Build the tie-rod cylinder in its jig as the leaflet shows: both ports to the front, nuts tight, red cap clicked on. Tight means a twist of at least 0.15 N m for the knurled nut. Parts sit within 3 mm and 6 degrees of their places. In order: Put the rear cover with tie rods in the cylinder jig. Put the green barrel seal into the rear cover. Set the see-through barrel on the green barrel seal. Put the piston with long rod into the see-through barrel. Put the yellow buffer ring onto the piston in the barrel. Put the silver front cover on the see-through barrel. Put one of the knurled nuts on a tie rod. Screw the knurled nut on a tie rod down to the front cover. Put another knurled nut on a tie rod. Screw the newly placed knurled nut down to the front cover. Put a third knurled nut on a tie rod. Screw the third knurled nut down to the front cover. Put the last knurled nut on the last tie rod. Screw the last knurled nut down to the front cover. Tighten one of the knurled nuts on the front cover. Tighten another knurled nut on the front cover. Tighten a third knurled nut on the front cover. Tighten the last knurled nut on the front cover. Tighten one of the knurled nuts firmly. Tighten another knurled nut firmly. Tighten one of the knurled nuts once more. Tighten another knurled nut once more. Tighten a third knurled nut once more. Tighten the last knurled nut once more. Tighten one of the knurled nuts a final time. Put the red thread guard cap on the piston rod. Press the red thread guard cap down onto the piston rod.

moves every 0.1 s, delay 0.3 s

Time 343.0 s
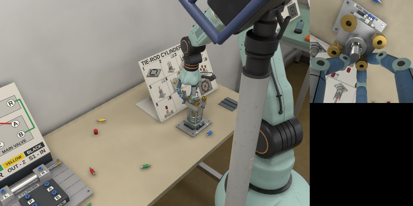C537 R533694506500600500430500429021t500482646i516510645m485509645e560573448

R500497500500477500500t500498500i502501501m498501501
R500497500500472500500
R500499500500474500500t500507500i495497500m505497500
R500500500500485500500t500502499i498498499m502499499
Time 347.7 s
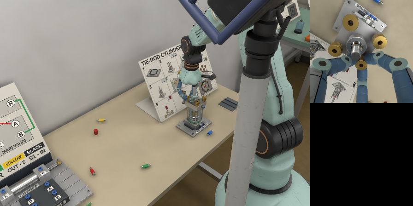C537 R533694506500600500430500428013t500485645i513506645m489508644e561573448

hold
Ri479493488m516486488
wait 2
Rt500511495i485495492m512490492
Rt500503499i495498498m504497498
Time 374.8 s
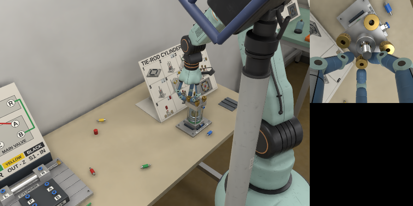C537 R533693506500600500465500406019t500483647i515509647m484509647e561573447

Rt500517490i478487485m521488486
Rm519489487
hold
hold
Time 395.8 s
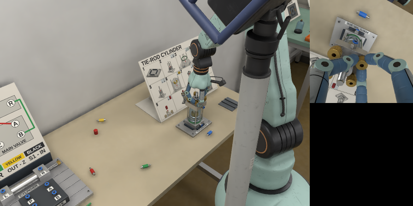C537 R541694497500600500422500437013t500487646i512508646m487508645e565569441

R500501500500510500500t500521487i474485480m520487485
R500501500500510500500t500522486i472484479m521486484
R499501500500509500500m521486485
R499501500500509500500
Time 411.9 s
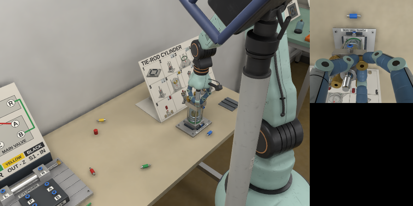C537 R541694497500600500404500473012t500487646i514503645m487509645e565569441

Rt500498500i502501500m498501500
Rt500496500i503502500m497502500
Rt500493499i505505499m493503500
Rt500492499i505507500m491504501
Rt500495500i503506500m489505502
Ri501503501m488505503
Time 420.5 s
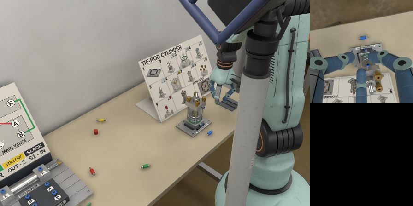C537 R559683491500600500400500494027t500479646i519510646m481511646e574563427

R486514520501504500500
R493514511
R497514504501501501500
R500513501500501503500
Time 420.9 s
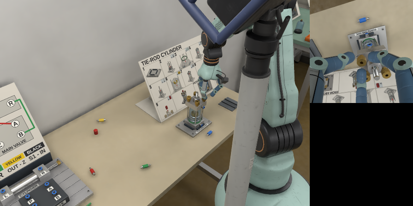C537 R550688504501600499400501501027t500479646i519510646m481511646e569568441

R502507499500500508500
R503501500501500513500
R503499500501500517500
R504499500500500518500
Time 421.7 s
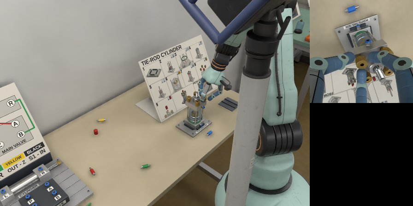C537 R550693505469595500405469502027t500479646i519510646m481511646e574569446

R500502500
R499503501500500502500t500504500i496498500m504497500
Rt500500501i499500500m501499500
Rt500502499i495498498m504497498
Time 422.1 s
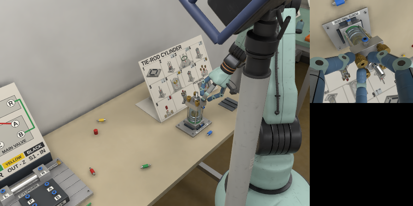C537 R551693505453588501412453502020t500482646i516509647m484510647e578571449

R499500500t500503498i495497497
Rt500505498i494497497m505497497
Rt500504499i495497498m505498498
R500500500499501500500
R500500500492515500500m505498498
R500500500482533501500m506498498
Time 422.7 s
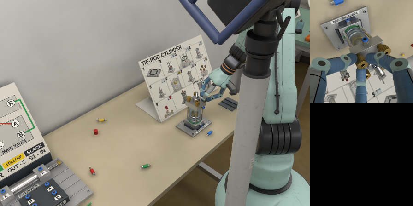C537 R550693505452588501412452502017t500483646i515508646m485508646e578571449

R499500500477543501500t500504498i494498497m505497498
R500500500475545500500i492498497m505496498
R500500500474547501500t500505498
R500500501475547501500i491499497m504495498
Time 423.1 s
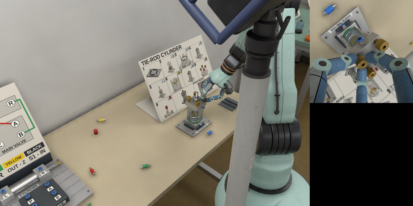C537 R550693505452588501422457546017t500484646i516507647m487509646e578571449

R500500501475546500500t500503499i494498497m504496497
R500501500475546500500i493499497
R499501500475546500500m504496498
R500501500475546501500m503496499
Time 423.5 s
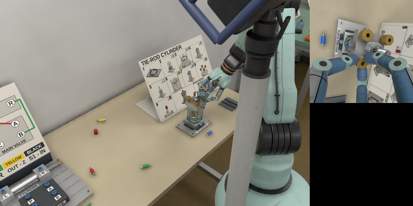C537 R550693505452588501483490598015t500484646i515506646m488509645e578571449

R500501500475546501500
R500501500475546501500
R499501500475546500500i491501498m502495499
R499501500474547500500
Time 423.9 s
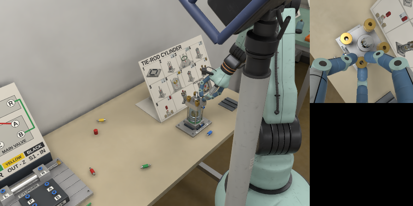C537 R550693505452588501542522588016t500483646i516505646m488509645e578571449

R499501500475546501500t500506497i492501498
R499502500475546501500
R500501500475546501500t500504499i495497498m505497498
R500501500475546500500m506497497
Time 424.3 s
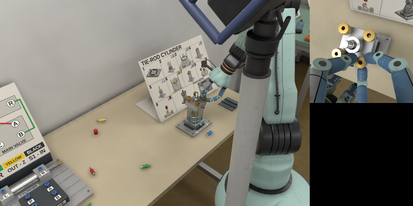C537 R550693505452588501584545529013t500485646i512507646m488508645e578571449

R499501499474547500500
R499502499475546501500t500505498i495500498m506494497
R499502500475546501500
R499502500475546500500i493502498m504492497
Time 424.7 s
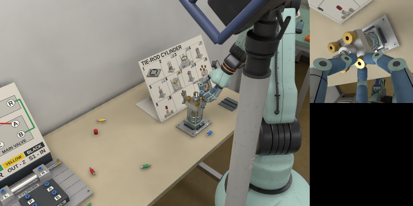C537 R550693505452588501577542452015t500484646i514504646m488510646e578571449

R498501499475545500500
R498500499474546501500i494504499m503489496
R498500500474547501500
R499501500475545500500i494506499m503488496
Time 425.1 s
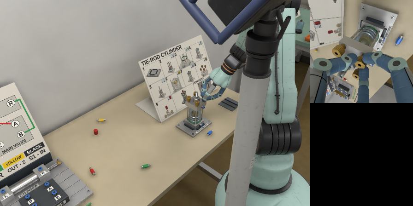C537 R551693505453588501525515404015t500484646i513503645m489512646e578571449

R499501500484530500500
R499501501494512500500i497499499m502489497
hold
hold
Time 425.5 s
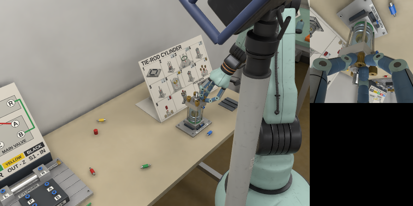C537 R550693505452588501466483408015t500483647i511509645m489510645e578571449

R501500501t500505498m504494498
R502498502501497500500t500502499i498499499m501497499
R502498502510481500500t500499500i501500500m499500500
R501499501519465500500t500497500i502501500m497502500
R500500500523458499500t500495500i504502500m497503500
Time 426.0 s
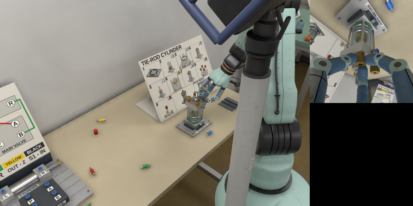C537 R550693505452588501464481409015t500483647i512508646m489510646e578571449

R500501500524456499500i503501500
R500500500524456500500
R500500500524456500500i502500500m498500500
R500500500524456500500i502500500m497499500
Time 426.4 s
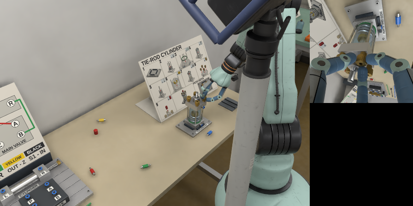C537 R551692505453588501515509401021t500480646i515510646m486511646e578571449

R500500500524456500500m497499501
R500500500524456500500
R500500500524456499500i501500501
R500500500524456499500
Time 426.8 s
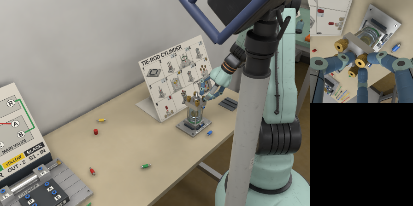C537 R551692505452588501570539440025t500479646i517510646m483511646e578571449

R500500499524455500500
R501500499524455500500
R501500500524456500500
R500500501524457500500
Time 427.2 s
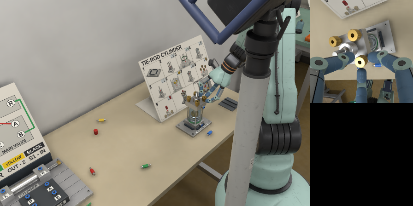C537 R551692505453588501588547511026t500479646i518510647m482511647e578571449

R499500500522458499500
R499501500513473493500
R498501500504491487500
R496500499501497483500
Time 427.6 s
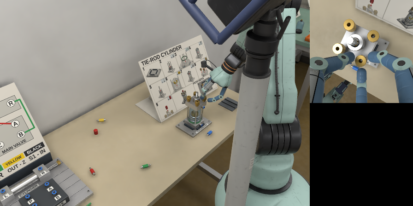C537 R551692505453588501552527581026t500479646i518510647m482511647e578571449

R496500499501496482500
R496500501501493483500
R497501501502491483500
R497502500501491483500
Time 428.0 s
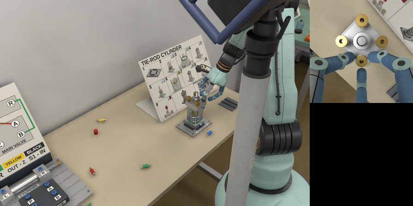C537 R550693505471596500547514587026t500479646i518510647m482511647e573569445

R497501501501491486500t500505500i495497500m505497500
R499501501500494492500t500511500m509494500
R500500500500498497500i495497500m504497500
Rt500499500i495497500m505497500
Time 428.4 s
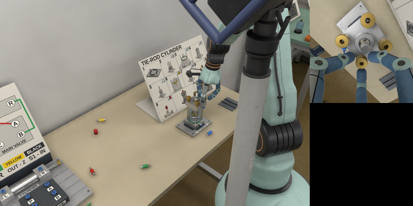C537 R550693505495600500538502593026t500479646i518510647m482511647e568570445

Rt500505497i494497497m506496497
Rt500513493i485492491m515491491
Rt500517492i482490488m518489488
R500501500
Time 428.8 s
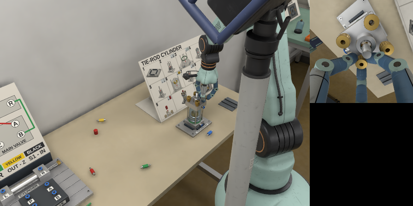C537 R550693505500600500534500594016t500483647i514508648m487508648e568570445

R500502500
R500502500500504500500i484490490
R500502500500509500500t500516492i483489489m518489488
R500502500500511500500t500518491i480488487m520488486
R500501500500510500500t500520489i478488485m522486484
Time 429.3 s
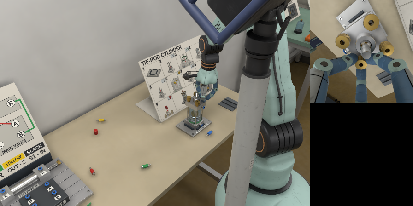C537 R550694505500600500535500594013t500485647i513507646m488507647e567570446

R500501500500510500500t500521489i476488484m522485484
R500502500500511500500
R500501501500511500500t500520489m521483484
R500501501500511500500
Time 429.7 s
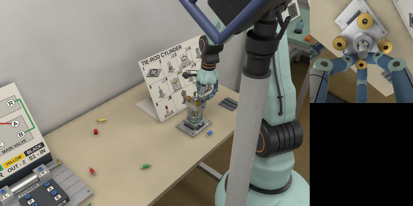C537 R550694505500600500548500588013t500485647i514506646m489508646e567570446

R500501501500511500500i474490483m520482484
R500501501500511500500
R499501501500511500500i473492484m518481485
R499501501500510500500
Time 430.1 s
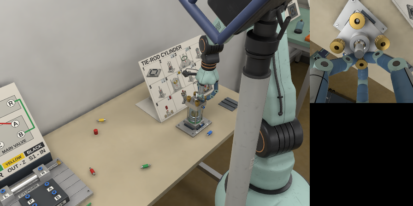C537 R550694505500600500562500579013t500485647i515504646m491509646e567570446

R500501501500507500500i472493483m517479485
hold
Ri473495484m517477484
hold
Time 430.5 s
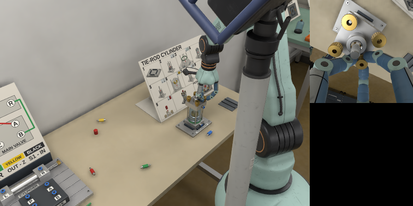C537 R550694505500600500572500569013t500485647i515504646m491510646e567570446

Rt500516492i481493489m516484488
Rt500505498i493499497m505493497
Rt500499500i501501500m499500500
Rt500497500i502502500m497501500
Rt500496500i503503500m496502500
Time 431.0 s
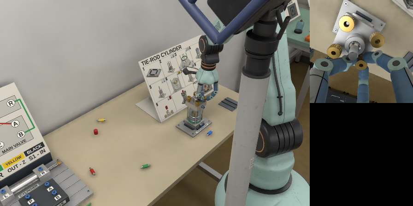C537 R550694505500600500573500568013t500485647i515503646m491511646e567570446

hold
hold
Ri500502500m497500500
Ri500503500m496499500
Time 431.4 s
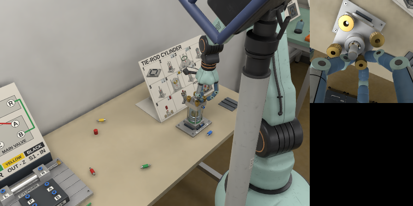C537 R550694505500600500573500568021t500480647i518506646m487512646e567570446

Rm497498500
Ri500502500m498498500
Rm499499500
Ri500501500
R500500500500498500500
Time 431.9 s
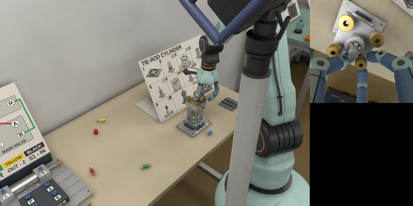C537 R550694505500600500573500568024t500480647i518509646m483511646e567570446

R500499500500487500500
R500498500500475500500
R500498500500469500500
R500499500500471500500t500506499i496498500m504497500
R500500500500481500500i491496500
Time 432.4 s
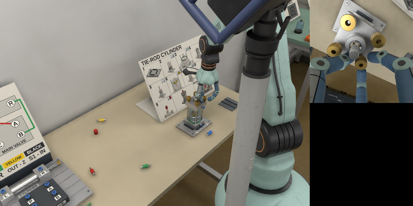C537 R550694505500600500559500581024t500480647i518510646m483511647e568570446

Rt500506500m504497500
Rt500500499i500501500m504497500
Rt500500499m502499500
Rt500509496i489493494m509495495
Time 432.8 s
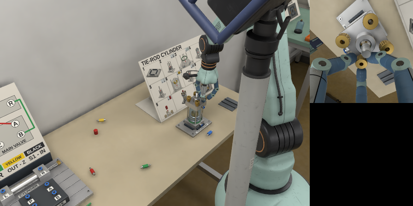C537 R550693505500600500533500594017t500484647i514508647m486508647e568570445

Rt500515494i481489490m515491491
R499501500t500515493i480488489m516491490
R500502500500501500500
R500502500500504500500i483488489m516491490
R500502500500508500500t500516492i480487488m518490488
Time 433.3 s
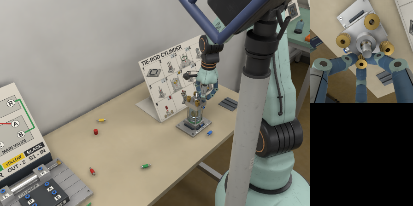C537 R550694505500600500534500594013t500485647i513508646m488507646e567570446

R500502500500510500500t500518491i478486486m520489487
R500502500500511500500t500519490i476486484m522487485
R500501501500511500500i475486483
R500501501500511500500
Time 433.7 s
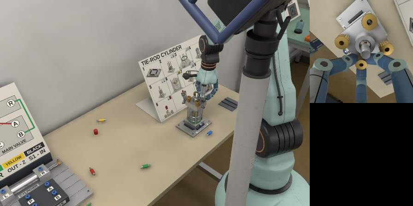C537 R550694505500600500541500591013t500485646i513507646m488507646e567570446

R500502501500511500500i474488483m520486485
R500501500500511500500
R500501501500511499500m519484486
R500501501500511499500
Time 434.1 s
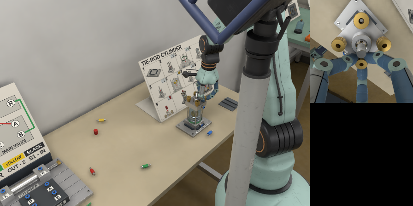C537 R550694505499600500557500582013t500485646i514505646m490509646e568570446

R499501501500511500500i472491483m517483486
R499501501500510500500
R500501501500506500500
Rt501520489i471493483m516481486
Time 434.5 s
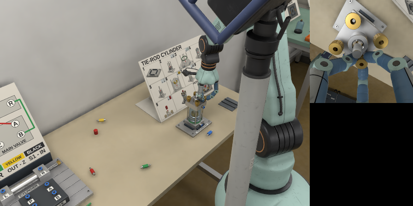C537 R550694505500600500567500574013t500485646i515504646m491509645e567570446

hold
Rt501520489i472495484m517479485
Rt501515492i481493489m515487489
Rt500505498i492499497m505494497
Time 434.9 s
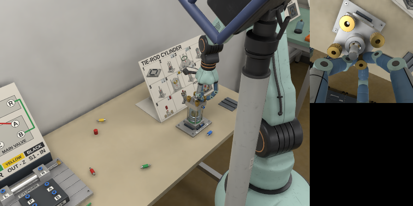C537 R549694505500600500572500569013t500485647i514503646m490510646e567570446

Rt500499500i501500500m499500500
Rt500497500i502502500m497501500
Rt500496500i503503500m496502500
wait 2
Ri501502500m498500500
Ri501503500m498499500
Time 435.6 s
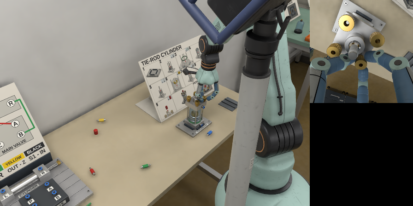C537 R550694505500600500573500569021t500480647i517506646m486512646e567570446

Ri500503500m498498500
hold
Rm499499500
Ri500501500
R500500500500498500500
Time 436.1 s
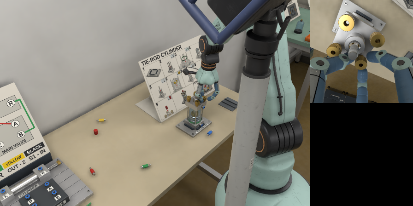C537 R550694505500600500573500569024t500480647i518509646m483510646e567570446

R500499500500486500500
R500498500500473500500
R500498500500468500500
R500499500500469500500t500506499i495497500m504497500
R500500500500481500500i491495500m508495500
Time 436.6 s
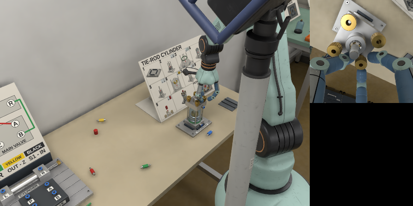C537 R550694505500600500562500578024t500480647i518510646m483510646e567570446

R500500500500493500500t500505500i496498500m503498501
Rt500499500i500500499m504498500
Rt500508496i490494494m509495495
Rt500515492i480488488m518490488
